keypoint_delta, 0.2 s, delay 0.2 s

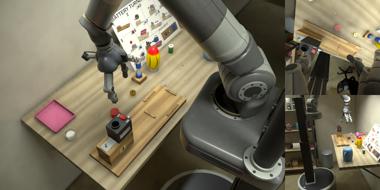R -109 795 720, 17 98 -4, 27 -1 96, 102, tips 0 -69 176, 30 124 157, 0 57 178, -30 124 157. Base. Camera 1056, -2 77 64, 100 3 0

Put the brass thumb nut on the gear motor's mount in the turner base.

R514502560526500532459505481t500514499i500500500m500481500r500500500 B500500500
